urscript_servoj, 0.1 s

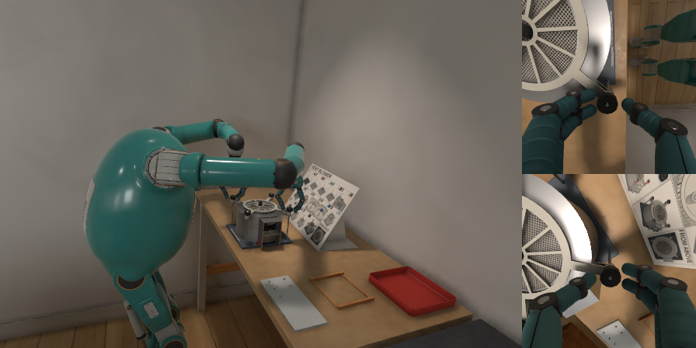R joints 93 50 -67 89 91 -94 90, 514 -132 158, 1 0 -100, 86 -51 0, 33, tips 0 -25 145, 12 25 146, -12 24 146. L joints 101 49 -74 124 -83 86 -90, 333 55 158, 0 0 -100, -99 12 0, 33, tips 0 25 146, 12 -25 147, -12 -24 146. Torso joints 469. Base. Camera -112 -1209 615, 40 88 -25, 92 -39 8
servoj([1.6224, 0.8667, -1.1659, 1.5556, 1.5887, -1.6384, 1.5738]) # right
rq_move(189) # right
set_thumb([0.000, -0.025, 0.145]) # right
set_index([0.012, 0.025, 0.146]) # right
set_middle([-0.012, 0.024, 0.146]) # right
servoj([1.7669, 0.8482, -1.2958, 2.1660, -1.4538, 1.5044, -1.5667]) # left
rq_move(189) # left
set_thumb([0.000, 0.025, 0.146]) # left
set_index([0.012, -0.025, 0.147]) # left
set_middle([-0.012, -0.024, 0.146]) # left
set_torso([0.469])
set_base([0.000, 0.000, 0.0000])

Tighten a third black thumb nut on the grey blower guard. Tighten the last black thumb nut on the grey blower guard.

servoj([1.6251, 0.8732, -1.1731, 1.5580, 1.5957, -1.6311, 1.0651]) # right
set_thumb([0.000, -0.026, 0.145]) # right
servoj([1.7918, 0.8486, -1.3234, 2.1643, -1.4450, 1.4819, -1.0601]) # left
rq_move(190) # left
set_index([0.012, -0.024, 0.147]) # left
